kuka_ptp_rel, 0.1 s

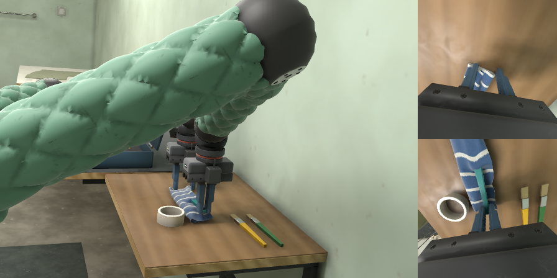R joints 122 14 -121 105 -63 62 169, 691 110 39, 0 0 -100, 100 -7 0, 9. L joints 92 58 -88 111 91 -94 -43, 727 326 15, 0 0 -100, 99 -11 0, 40. Torso joints 482. Camera 215 -846 476, 43 87 -24, 90 -41 11

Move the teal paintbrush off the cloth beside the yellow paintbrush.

R: PTP_REL {A1 0.14, A2 0.45, A3 -0.11, A4 0.37, A5 -0.08, A6 0.00, A7 -0.11}
R: GRIP(8.6)
